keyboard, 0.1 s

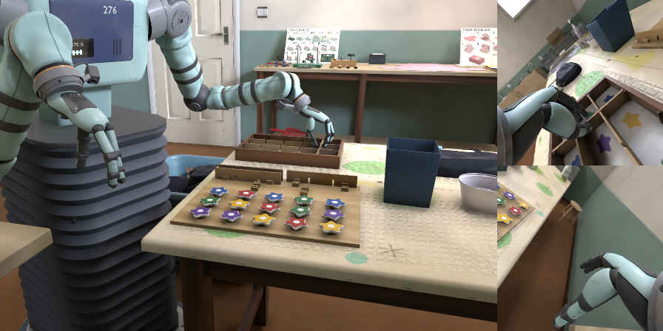R -218 193 545, 0 100 0, 77 0 -64, 81, tips 13 -10 103, 18 89 104, 3 89 105. L 209 320 1130, 8 99 -13, -96 12 27, 12, tips 13 -28 104, 18 -52 106, 4 -52 105. Base. Camera 364, 0 32 95, 100 0 0

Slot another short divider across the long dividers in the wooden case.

L> r1 x1
